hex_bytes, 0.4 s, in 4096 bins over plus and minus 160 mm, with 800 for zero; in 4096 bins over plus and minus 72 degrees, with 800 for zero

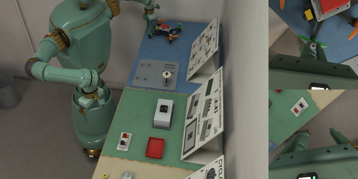R -224 939 857, 0 100 0, -60 0 -80, 110. L 63 1062 1797, 0 100 0, 44 0 -90, 22. Base. Camera 2006, -3 68 73, 100 4 0

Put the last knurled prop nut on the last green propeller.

80080080080080080000080E7F581E800800800D7F800800800
